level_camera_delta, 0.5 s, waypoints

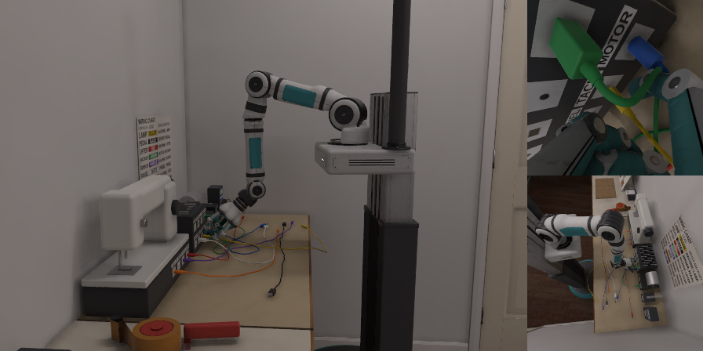R -212 508 1777, -72 68 -13, 64 59 -49, 42, tips 0 24 113, 31 -9 145, -15 -18 81, -23 31 147, -27 -8 147. Base. Camera 561, 0 15 99, 100 0 0

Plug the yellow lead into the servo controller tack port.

R503513501500521494501t500504493i506497501m503501509r500500500l500500500 B500500500
